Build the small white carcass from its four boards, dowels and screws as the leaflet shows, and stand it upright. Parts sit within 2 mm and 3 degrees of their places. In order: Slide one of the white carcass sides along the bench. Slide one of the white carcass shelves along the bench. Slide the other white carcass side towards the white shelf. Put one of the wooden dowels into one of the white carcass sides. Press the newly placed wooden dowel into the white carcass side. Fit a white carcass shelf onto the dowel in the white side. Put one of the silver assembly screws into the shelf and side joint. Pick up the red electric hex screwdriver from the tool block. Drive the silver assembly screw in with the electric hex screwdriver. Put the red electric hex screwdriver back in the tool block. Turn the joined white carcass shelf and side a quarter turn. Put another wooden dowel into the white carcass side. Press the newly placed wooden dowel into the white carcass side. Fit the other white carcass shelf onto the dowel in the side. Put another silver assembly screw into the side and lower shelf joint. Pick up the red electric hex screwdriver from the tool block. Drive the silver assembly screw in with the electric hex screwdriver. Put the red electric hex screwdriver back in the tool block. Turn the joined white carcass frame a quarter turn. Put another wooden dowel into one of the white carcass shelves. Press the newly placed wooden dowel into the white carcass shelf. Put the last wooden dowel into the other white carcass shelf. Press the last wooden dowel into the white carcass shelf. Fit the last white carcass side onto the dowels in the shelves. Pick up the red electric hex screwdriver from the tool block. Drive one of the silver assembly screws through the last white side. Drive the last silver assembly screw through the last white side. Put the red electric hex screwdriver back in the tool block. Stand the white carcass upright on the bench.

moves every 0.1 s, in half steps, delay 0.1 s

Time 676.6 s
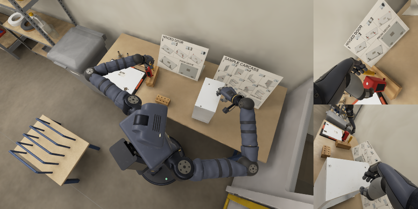C566 R572743365492597524462475589021t515529624i521565625m504565625r487566622l472568609e585726257 L452758449488599506442498419054t515488624i521418625m504419625r488419622l472417609e370701395

R501498469515532507500 L592492465502510480500t500489499i500506500m500504500
R501500467515532505500 L591504459498512479500t499504500i500499500m500501500
R503500466515532505500 L586512453495514478500
R506500462515534507500 L583518449491514476500t500506501m500499500
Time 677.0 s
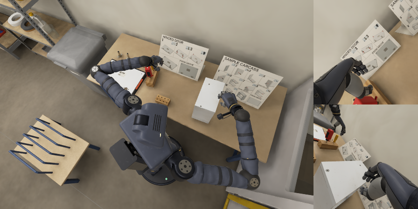C566 R572742358494593536487463592021t515529624i521565625m504565625r487566622l472568609e583728242 L472755441502600509436508424042t515479624i521423625m504422625r488420622l472419609e376706403

R511498459515534507500 L580524444489514475500
R513498458515532505500 L574528443487514475500
R516500454513532505500 L571530440483514474500
R521502449513534505500 L569532437479514473500
